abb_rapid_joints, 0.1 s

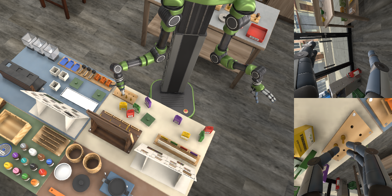R joints 63 0 98 41 -95 108, 314 -510 879, -4 13 -99, -96 -29 0, 16, tips 0 -17 146, 12 16 147, -12 16 147. L joints 40 -6 127 0 -100 0, 443 522 1060, 67 56 -50, -38 -32 -87, 126, tips 0 75 145, 12 -74 147, -12 -74 147. Torso joints 726. Base. Camera 1331 -444 2602, -49 6 -87, -1 100 8
T_ROB_R: MoveAbsJ [62.8,-0.1,97.8,40.9,-95.2,108.0], vmax, fine, tool0;
T_ROB_R: g_MoveTo 15.9;
T_ROB_R: Set_thumb [0.0,-17.2,145.5];
T_ROB_R: Set_index [11.5,15.8,146.8];
T_ROB_R: Set_middle [-11.5,15.8,146.7];
T_ROB_L: MoveAbsJ [39.8,-6.0,126.6,-0.1,-100.2,0.0], vmax, fine, tool0;
T_ROB_L: g_MoveTo 126.1;
T_ROB_L: Set_thumb [0.0,75.2,145.4];
T_ROB_L: Set_index [11.5,-74.1,146.5];
T_ROB_L: Set_middle [-11.5,-74.1,146.5];
Set_torso [725.8];
Set_base [0.0,0.0,0.0];

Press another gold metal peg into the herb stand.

T_ROB_R: MoveAbsJ [62.8,0.0,93.6,40.7,-92.1,105.3], vmax, fine, tool0;
T_ROB_R: g_MoveTo 16.3;
T_ROB_R: Set_thumb [0.0,-17.1,145.5];
T_ROB_R: Set_index [11.5,16.5,146.5];
T_ROB_R: Set_middle [-11.5,15.7,147.1];
